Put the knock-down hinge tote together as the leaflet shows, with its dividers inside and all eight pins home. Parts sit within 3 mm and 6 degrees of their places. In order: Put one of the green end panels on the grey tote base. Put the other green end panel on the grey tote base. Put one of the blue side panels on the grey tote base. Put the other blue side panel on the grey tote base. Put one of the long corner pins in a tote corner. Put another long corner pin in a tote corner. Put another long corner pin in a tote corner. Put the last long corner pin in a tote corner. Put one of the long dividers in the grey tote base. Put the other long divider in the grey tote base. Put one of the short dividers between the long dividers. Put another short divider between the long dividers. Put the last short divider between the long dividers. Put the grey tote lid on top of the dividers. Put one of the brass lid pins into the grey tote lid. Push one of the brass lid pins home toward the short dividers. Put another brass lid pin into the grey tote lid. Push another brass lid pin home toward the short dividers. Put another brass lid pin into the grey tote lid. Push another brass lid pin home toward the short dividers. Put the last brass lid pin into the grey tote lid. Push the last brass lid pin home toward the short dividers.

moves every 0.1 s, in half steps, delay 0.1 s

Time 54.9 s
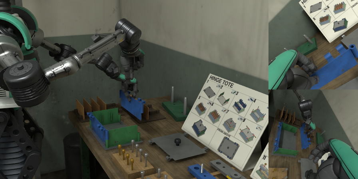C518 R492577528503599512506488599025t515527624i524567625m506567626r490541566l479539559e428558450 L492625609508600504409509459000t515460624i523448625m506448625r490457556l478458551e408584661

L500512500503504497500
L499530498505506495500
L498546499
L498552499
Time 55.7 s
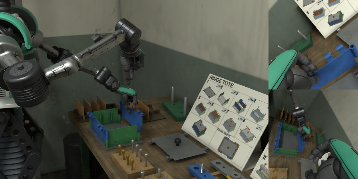C518 R492577528503599512506488599025t515527624i524567625m506567626r490541566l479539559e428558450 L491640609510599506408512461000t515460624i523448625m506448625r490457556l478458551e405588660

L486512493e496500501
L489512497e498500501
L496514499e499502498
L498520499
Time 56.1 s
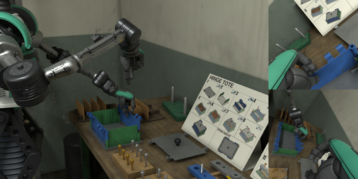C518 R491577528503599512506488599025t515527624i524567625m506567626r490541566l479539559e428558450 L489644608510599506408512461000t515460624i523448625m506448625r490457556l478458551e404589659

L499518498
L498514499
L498506501
hold
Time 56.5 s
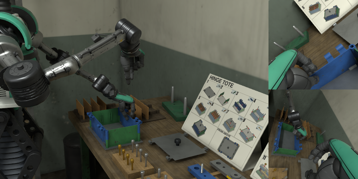C518 R492577528503599512506488599025t515527624i524567625m506567626r490541566l479539559e428558450 L489648607510599506408512461000t515460624i523448625m506448625r490457556l478458551e403591658

hold
R505526497498510501500t500499500i500501500m500501500 L500500500t500491497i500505498m500504498
R513556493497522503500 L500498500t499500500i500501500m500501500
R520578489497532503500 L498496501t500501500i500499500m500499500
R524590488497536503500 L498492499t500501500i499498500m500498500
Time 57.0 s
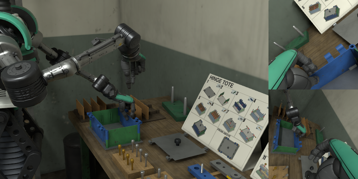C518 R493583527503599511514489598027t515526624i524567625m506568626r490541566l479539559e426558449 L489648607510599506408512461000t515460625i524447625m506447625r490457556l478458551e403591658

R524596488497538503500 L499470498t500502499i499498499m500498499
R523596486497540503500 L499444502t500499500i500501500m500501500
R523594486495540503500 L493422514500502500500t500504500i500496500m500496500
R524594488495540503500 L487418530501504502500t500510500i500490500m500490500r500500503l500501501e492466541
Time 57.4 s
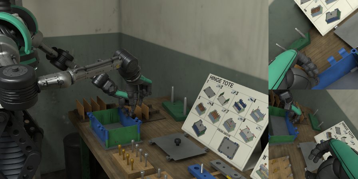C518 R498603524502600507540492591027t515526624i524568625m506568626r490541566l479539559e422560447 L489641607510599506408512461002t515462624i523445625m506445625r490457556l478458551e403589660

R524598490494540502500 L476438558499508502500t500514500i500486500m500485500r500502506l501502505e471460561
R526600487496538501500 L463464582499510504500i501489500r500501504l500502504e445458574
R524596488497534503500 L456478594499512504500r500502506e427454577
R522588488496530501500 L455480596499514504500l501501503e421446570
